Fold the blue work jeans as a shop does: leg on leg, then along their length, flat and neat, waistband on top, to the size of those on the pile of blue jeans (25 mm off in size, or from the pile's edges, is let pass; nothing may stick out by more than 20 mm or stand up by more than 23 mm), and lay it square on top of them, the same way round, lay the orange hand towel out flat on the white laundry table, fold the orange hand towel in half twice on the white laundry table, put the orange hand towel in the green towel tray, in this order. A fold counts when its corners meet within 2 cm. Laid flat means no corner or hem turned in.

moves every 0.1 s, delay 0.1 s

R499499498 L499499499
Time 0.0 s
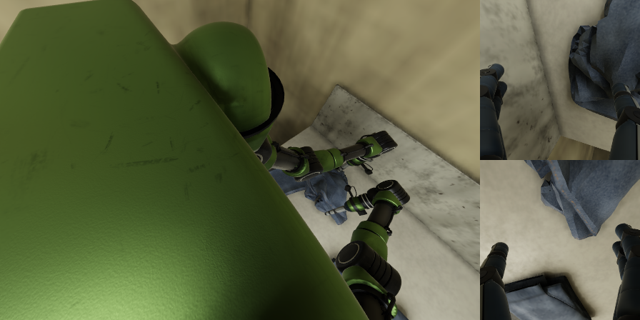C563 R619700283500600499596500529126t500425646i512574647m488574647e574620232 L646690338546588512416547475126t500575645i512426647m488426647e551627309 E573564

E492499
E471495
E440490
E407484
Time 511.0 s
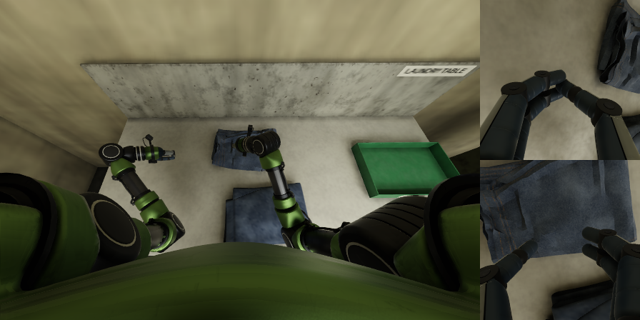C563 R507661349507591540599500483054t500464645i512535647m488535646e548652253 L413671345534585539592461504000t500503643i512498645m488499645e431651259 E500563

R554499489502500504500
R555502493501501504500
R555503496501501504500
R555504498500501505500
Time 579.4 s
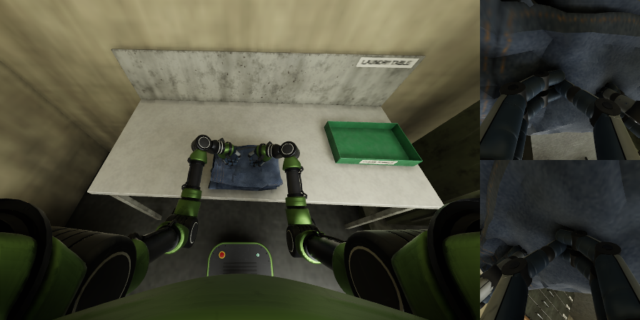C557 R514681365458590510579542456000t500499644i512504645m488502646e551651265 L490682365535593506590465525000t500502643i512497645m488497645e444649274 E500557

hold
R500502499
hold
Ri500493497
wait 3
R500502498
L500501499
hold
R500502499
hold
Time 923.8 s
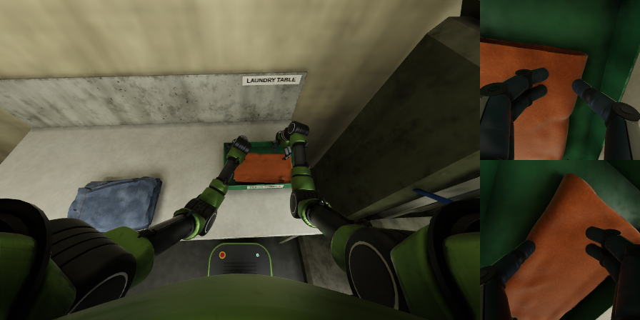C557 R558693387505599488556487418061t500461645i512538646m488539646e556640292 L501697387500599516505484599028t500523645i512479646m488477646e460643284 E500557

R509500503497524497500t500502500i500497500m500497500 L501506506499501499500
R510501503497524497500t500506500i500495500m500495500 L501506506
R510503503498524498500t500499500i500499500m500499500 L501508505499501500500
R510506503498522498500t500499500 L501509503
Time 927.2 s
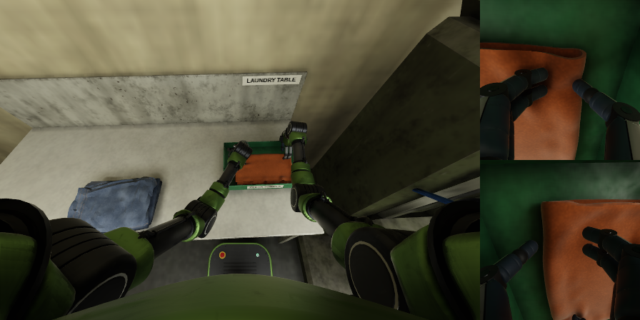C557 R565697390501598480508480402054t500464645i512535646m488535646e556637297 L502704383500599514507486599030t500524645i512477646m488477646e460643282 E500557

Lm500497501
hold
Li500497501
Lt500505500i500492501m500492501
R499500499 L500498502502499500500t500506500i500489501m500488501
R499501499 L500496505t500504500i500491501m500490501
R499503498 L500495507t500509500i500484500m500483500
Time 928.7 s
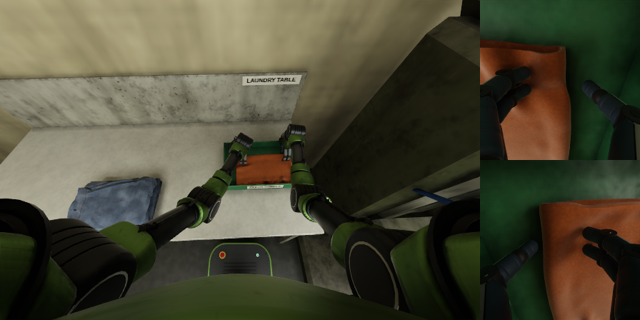C557 R564702389501598479508479402054t500464645i512535646m488535646e556637297 L502704386499600496503504600062t500536645i512457646m488457646e464636294 E500557

R499503498 L499502500488498500500i500505500m500505501
Li500505501m500505501
L499499500496499500500i500505500m500505500
Lm500504500
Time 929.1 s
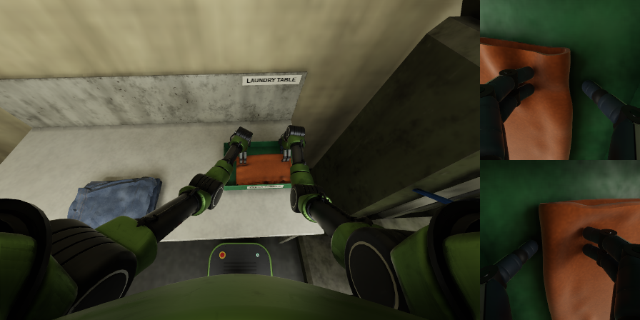C557 R564703389501598479508479402054t500464645i512535646m488535646e556637296 L502705386499598482502518598058t500536645i512462646m488462647e466629302 E500557

R499499499 L499499499i500503500
Lm500502500
Lm500502500
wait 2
R499500499 L499500499
R499501498 L499501499
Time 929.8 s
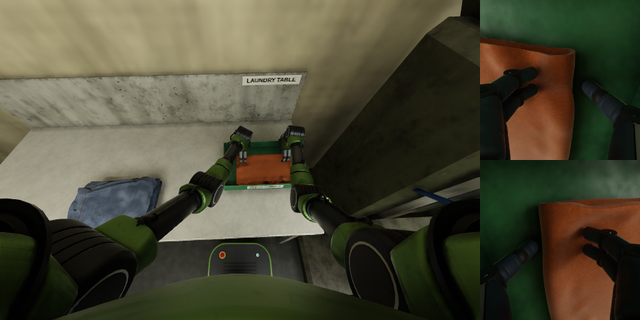C557 R564703389501598479508480402055t500464645i512535646m488535646e556637297 L502705386499598481501519598054t500536645i512465647m488465647e467628303 E500557

R499502498
R500503498 L499501498
R500503498 L499501498m500500499
R500503498 L499502498i500500501
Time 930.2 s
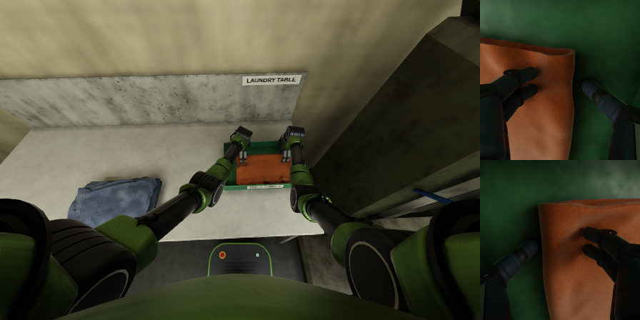C557 R564704389501598479508479402054t500464645i512535646m488535646e556637296 L502705386499598481501519598054t500536645i512465647m488465647e467628304 E500557

R499502498 Li500499500
R499502498
Ri500501500 Lm500500501
L499502498
hold
R499502498t500502500i500498500m500497500 Lt500498500i500503500m500503500
R499502497t500504500i500497500 L499502497t500496500
R500502495t500509499i500493499m500493499 L499502495t500491499i500507499m500507499
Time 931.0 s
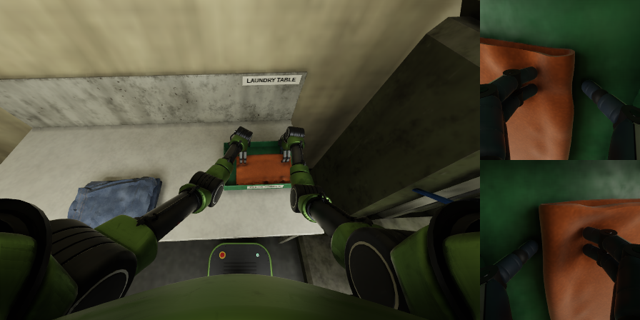C557 R564705389501598480508480402054t500464645i512535646m488535646e556637297 L502706386499598481501519598054t500536645i512465647m488465647e467628304 E500557

R500501494t500515497i500488498m500488498 L499501494t500485497i500512498m500512498
R500500494t500515497i500487498m500487498 L499500494t500485497i500513498m500513498
R500499495t500517495i500485497m500484497 L500499495t500485496i500514497m500514497
R500500495t500514496i500486497m500486497 L500500494t500487496i500514497m500514497
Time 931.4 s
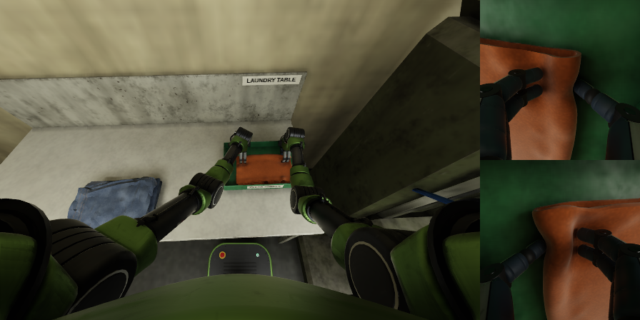C557 R564705388501598479508479402033t500477643i512526645m488527645e556638296 L502706385499598481501519598032t500523643i512474645m488473645e466629303 E500557

R500501494t500511497i500488498m500487498 L499501494t500489497i500512498m500513498
R500500494t500508498i500490498m500490498 L499501494t500492498i500510498
R500500494t500507499i500490499m500491499 L499500494t500494499i500508499m500508499
R500501494t500508498m500491498 L499501494t500494499i500508499m500509498
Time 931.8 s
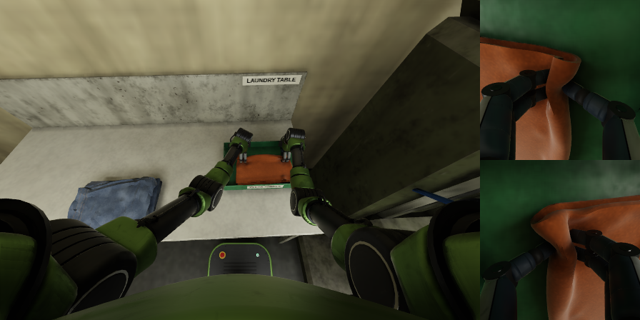C557 R564705386501598480508480402013t500487641i512517644m488517644e556639294 L502706384499598481501519598010t500511640i512485643m488484644e466630301 E500557

R500501494t500509497i500490498m500491498 L499501494t500493498i500508498m500509497
Rt500511496i500490497m500490497 L499502494t500492498i500509498m500509498
R500501496 Lt500491497i500509497m500510497
R500501497500501500500i500491497 L499502496
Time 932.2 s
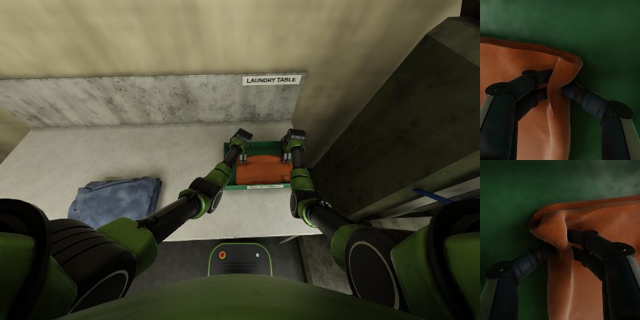C557 R565705385501598480508480402010t500487642i512514644m488514644e556640292 L502705383499598481501519598007t500510641i512486644m488486644e466632300 E500557

R499502497t500511496 Lt500490497i500510497m500510497
Rm500491497
Ri500491497
Rt500511496i500490497 Lt500490496i500511496m500511496
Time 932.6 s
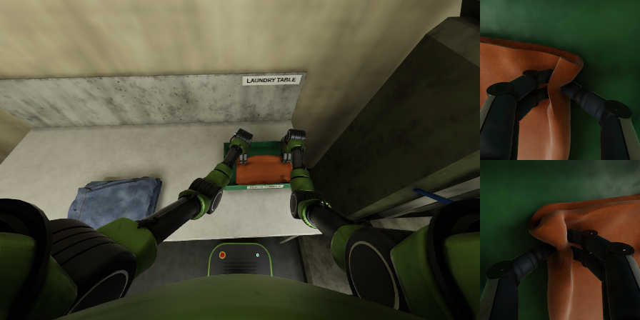C557 R564705385501598480507480402009t500488642i512513645m488514644e556640292 L502705382499598481501519598006t500510642i512487645m488487645e465632299 E500557

Rm500490497 L499502497
hold
Rt500512496
hold
Rt500512495
Rt500512495i500489497m500489497
Ri500489496
Rm500489496
Rt500513495i500489496m500489496
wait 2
R499500498t500513494i500488496 L499500497
R499498497m500488496 L499497497499500500500
R499494497500499500500 L499494496498500500500
R500490496 L499491496497500500500t500489496
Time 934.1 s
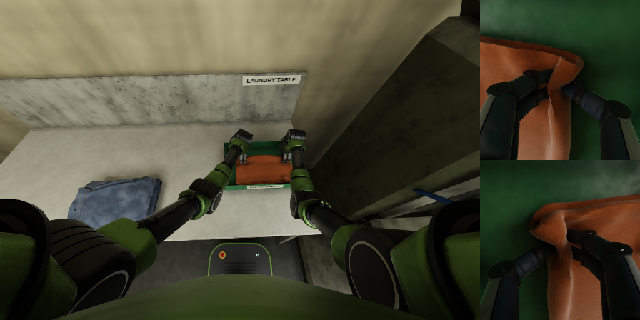C557 R564704385500598480507480402008t500488643i512513645m488513645e556640292 L502705382499598481501519598006t500510642i512487645m488487645e465632299 E500557

R500486494499499499500t500514494 L499487494496501500500
R500483492498500499500 L500483492495501501500i500512496
R499482489 L500482490493500501500m500512496
R499482487497500500500 L499482488492500500500
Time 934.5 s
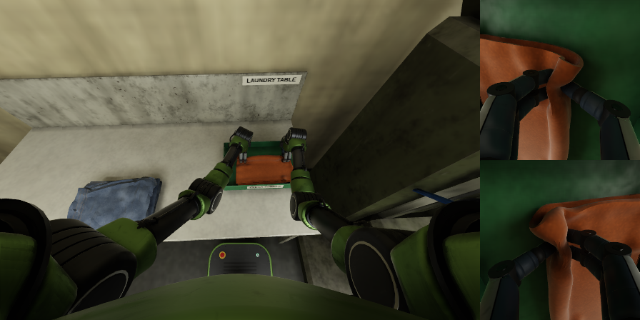C557 R564701383501598479508479403008t500488643i512513645m488513646e555641290 L502701380499597477502523597006t500509642i512486645m488486645e465632299 E500557

R499483486497500500500 L499483487491500500500t500489495i500513495
R500484485496500500500m500488495 L499484485490500500500m500513495
R500484485 L499485486490500500500t500488495
R500484485497500499500i500488495 L499485486490500500500
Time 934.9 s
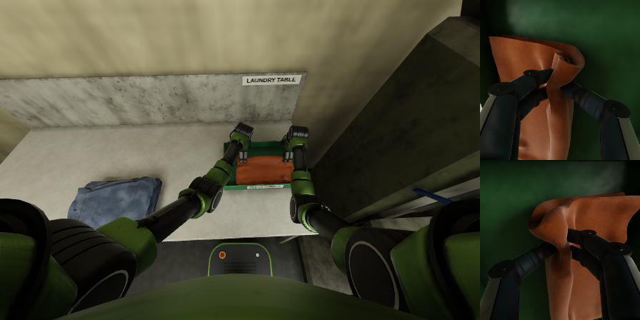C557 R564695379501597476508476403008t500488643i512513645m488513646e555642288 L502696376498595468502532595006t500509642i512487646m488487646e466631300 E500557

R500484485497500499500 L499485486490500500500
R499484485496500500500 L499484485490500500500
R500485485496500500500 L499484485489500500500
R500485484496500500500 L499485485489500500500
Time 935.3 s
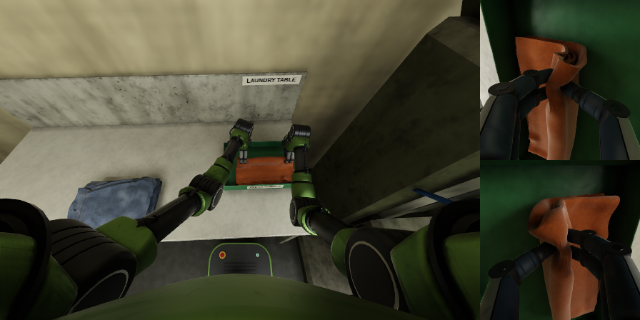C557 R564690374502596473508473404008t500488643i512513645m488513646e555643286 L502691372498591458501542591006t500509642i512486646m488487646e466630301 E500557

R500485484 L499485486490500500500
R500484484497500500500 L499485486491500500500i500514494
R500484485497500499500 L499484486493500500500
R500484485496500499500 L500484485493500500500m500514494
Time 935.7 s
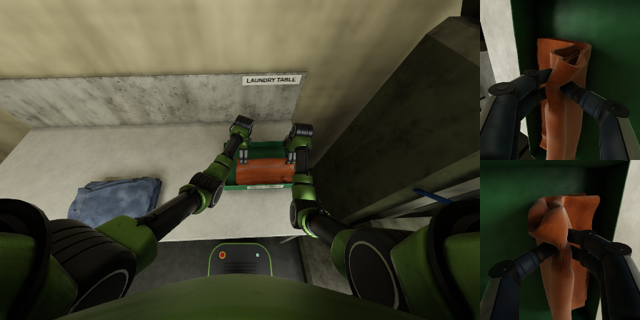C557 R564686369502595470508470405008t500489643i512513645m488513646e555644284 L502686367498585448501552585005t500509642i512486646m488486646e466628303 E500557

R499485485 L500484484494500500500
R499485485497500500500 L500484484494500500500
R499485484497500500500 L499485484494500500500
R499485484497500500500 L499485484494500500500
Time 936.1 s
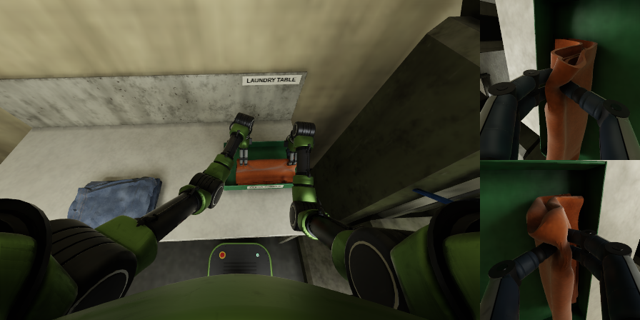C557 R565681365502594466508466406008t500489643i512513645m488513646e555645283 L502681362498582442501558582005t500508642i512486646m488486646e466629302 E500557

R500485484 L499485484
R500485485498500500500 L500485484496501500500
R500486486498500500500 L500486486
R499487488 L500487488
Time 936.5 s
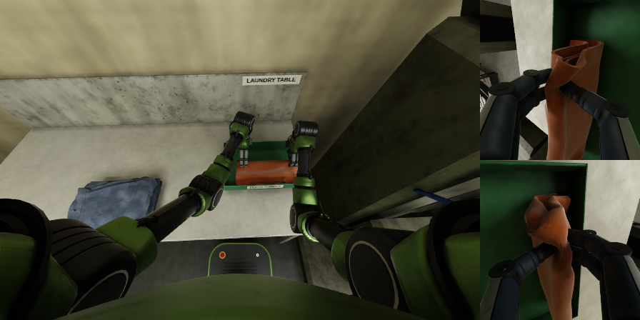C557 R565676360502593464508464407008t500489643i512513645m488513646e555646281 L502676357498578438501562578005t500508642i512486646m488486646e466630301 E500557

R499490491 L499490491498500500500
R499492493 L499493493
R499495495499500500500 L499496495498500500500
hold
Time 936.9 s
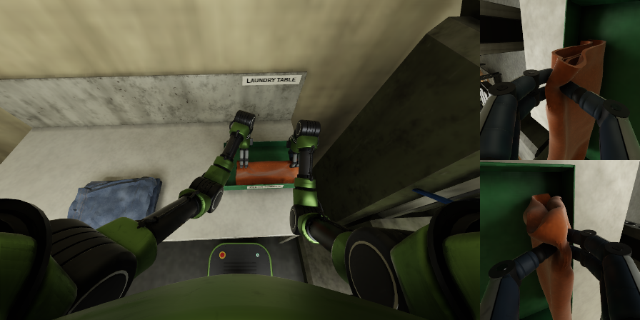C557 R565673357502593463508463407007t500489643i512513645m488513646e555646280 L502673354497577437501564577005t500508642i512486646m488486646e466631300 E500557

hold
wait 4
L499498498
hold
hold
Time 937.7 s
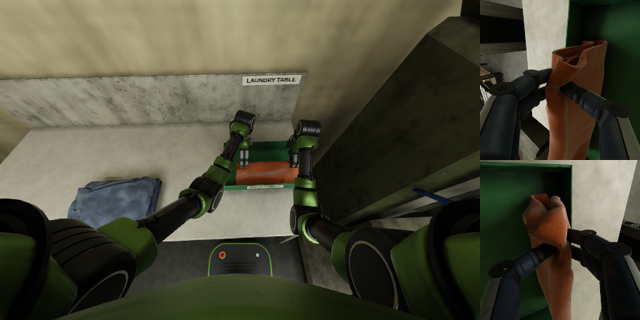C557 R564673356502593462508462408007t500489643i512513645m488513646e555646280 L502672354497577436502564577005t500508642i512486646m488486646e466631300 E500557

L499499499
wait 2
R499497499 L499499498
R500496498 L500498498
R500494497 L500496497
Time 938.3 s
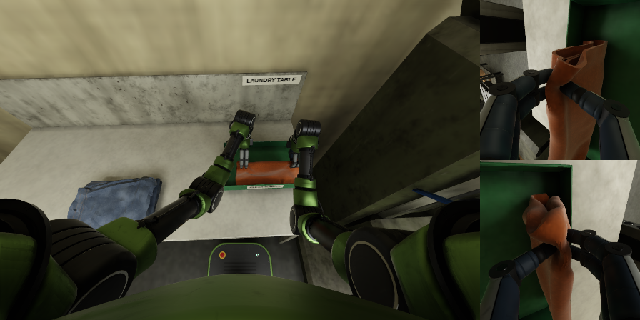C557 R564672356502593462508462408007t500489643i512513645m488513646e555646280 L502672354497577436502564577005t500508642i512486646m488486646e466631300 E500557

R500493497 L500495496
R499491496 L499493495
R499490495 L499493494
R499489494 L499492494501500499500
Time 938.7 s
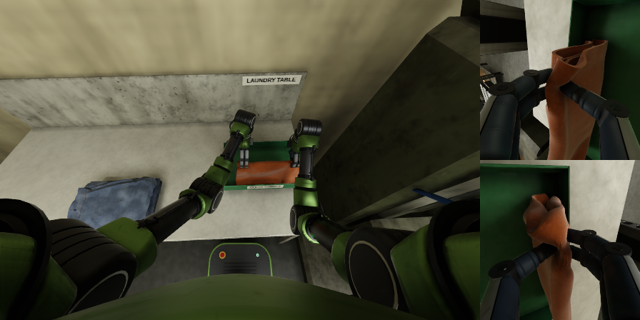C557 R565671356502593463508463408007t500489643i512513645m488513646e555646280 L502671353497577436502564577005t500508642i512486646m488486646e466632299 E500557

R499489494499499499500 L499491494
R500489495 L499490495
R500489495 L499490495
R500489496500500500500 L499490496
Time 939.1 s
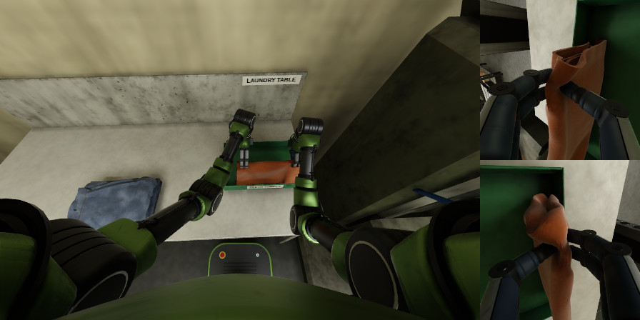C557 R565667354503593462508462408007t500489643i512513645m488513646e555646280 L502668351498577437502564577005t500508642i512486646m488486646e466633298 E500557

R499490498 L499491498
R499493502 L499493502
R499495505 L499495506
R499499508 L499498509
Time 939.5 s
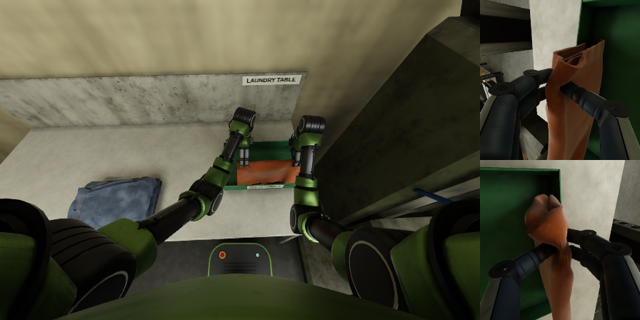C557 R565664354503593462508462408007t500489643i512513645m488513646e555646281 L502666351498577437502564577005t500508642i512486646m488486646e466632298 E500557

R499500509 L499500509
R499501508 L499501508
R499501507 L499501506
R499501505 L499501505
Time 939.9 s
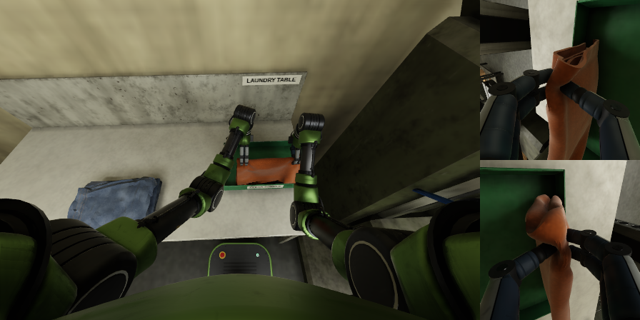C557 R565665357503592462508462408007t500489643i512513645m488513646e555644283 L502666354498577436502564577005t500508642i512486646m488486646e466630300 E500557

R499500504 L499501504
hold
hold
L499499499
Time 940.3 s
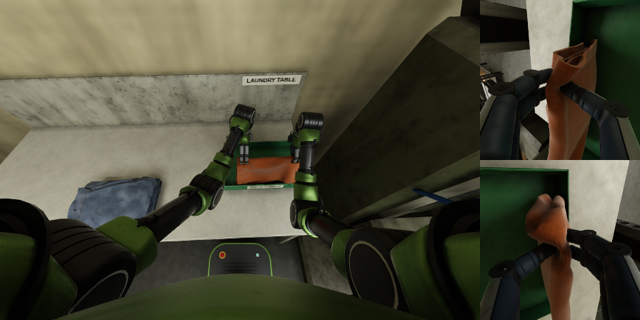C557 R565665358503593462508462408007t500489643i512513645m488513646e555644285 L502666356498577436502564577005t500508642i512486646m488486646e466629302 E500557

R499499499
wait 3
R499499500 L499499500499499500500
R499500501499500500500 L499499501498499500500
R499501504498500500500 L499499503496500500500
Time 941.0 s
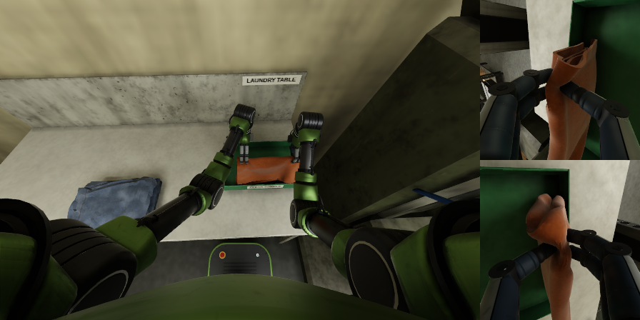C557 R565665359503593462508462408007t500489643i512513645m488513646e555644285 L502666356498577436502564577005t500508642i512486646m488486646e466629302 E500557

R498501505497500500500 L499500504495500500500
R498502508497500500500 L499501507493500500500
R498504509496500500500 L499503508492500500500
R498506510 L499505509493500500500
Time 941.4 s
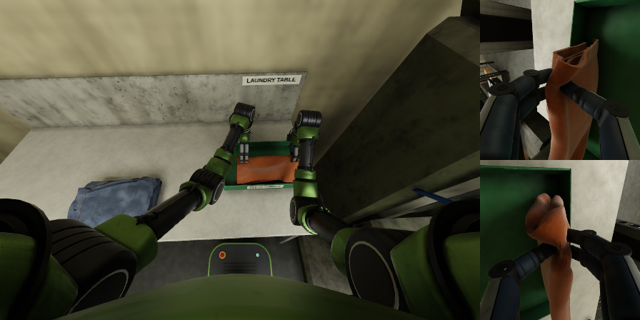C557 R564666361503591459509459409007t500489643i512513645m488513646e555643287 L502666358498573431501569573005t500508642i512486646m488486646e467626305 E500557

R499507510 L499507508
R499509509499500499500 L499509509497500500500
R499510509499500499500 L499510509
R499511509 L499510509
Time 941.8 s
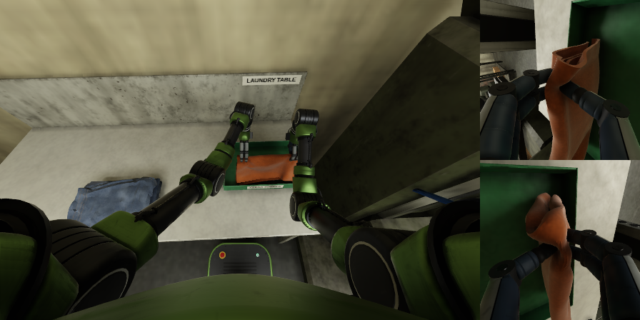C557 R564669364503590457509457410007t500489643i512513645m488513646e555641290 L502669361498568427501573568005t500508641i512486646m488486646e468621310 E500557

R500511508 L499510508
R500511508 L499510508502500500500
R500510508 L499510508503500500500
R500510509501500500500 L499510508505500500500
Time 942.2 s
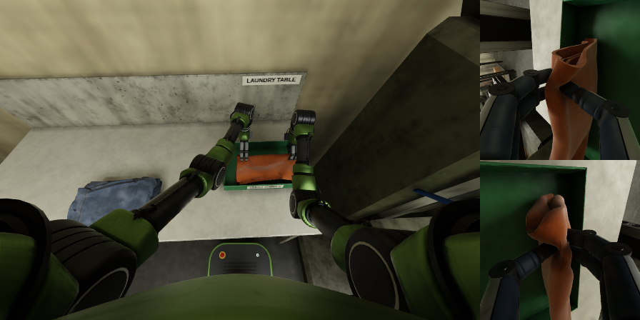C557 R564673367503590456508456411007t500489643i512513645m488513646e555640292 L502672364498568427501573568005t500508641i512486646m488486646e469616314 E500557

R500510509 L499510509505500500500
R499511509502500500500 L499510509506500500500
R499511509 L499510508505500500500
R498511508502500500500 L499511507506500500500
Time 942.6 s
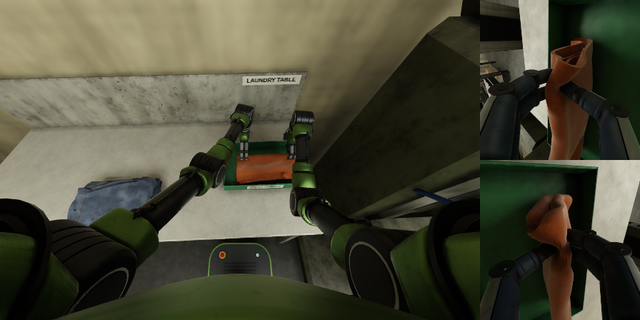C557 R564677371503590457508457410007t500489643i512513645m488513646e555639294 L502676368498572431501569572005t500508642i512486646m488486646e469615315 E500557

R498510508502500500500 L499510507506500500500
R499509507503500500500 L498510506505499500500
R499508506 L498508505504499500500
R499506504 L498506504503500500500
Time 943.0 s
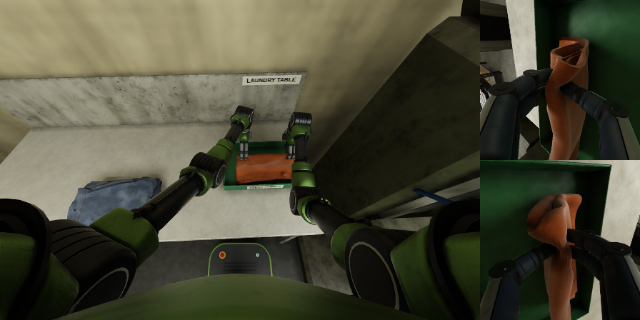C557 R564680374503591459508459409007t500489643i512513645m488513646e555638294 L502680370498576435501565576005t500508642i512486646m488486646e469615315 E500557

R499503503501501500500 L499504503503500500500
R499501502 L499502501
R499500500501500500500
hold
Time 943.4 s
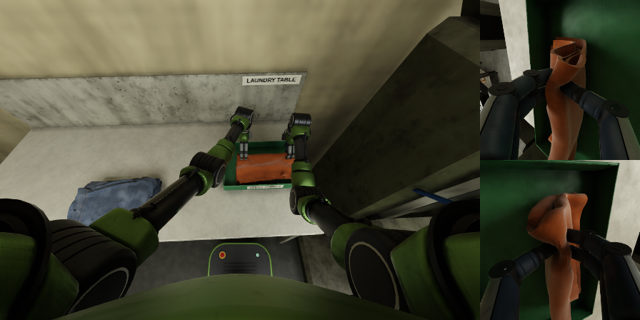C557 R564682375503592460508460409007t500489643i512513645m488513646e555638295 L502682372498578437501563578005t500508642i512486646m488486646e469614315 E500557

hold
hold
hold
R500500500 L499500500501500500500
R500501502501500500500 L499502501502500500500
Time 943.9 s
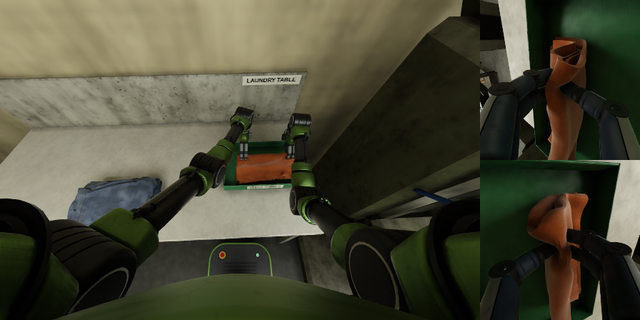C557 R564682375503592461508461408007t500489643i512513645m488513646e555638295 L502682372498578438501562578005t500508642i512486646m488486646e469615315 E500557

R500503504 L499503502503500499500
R500505505502500501500 L499505504504500499500
R500507506503501501500 L498506506505501499500
R500509507 L498508507506501500500
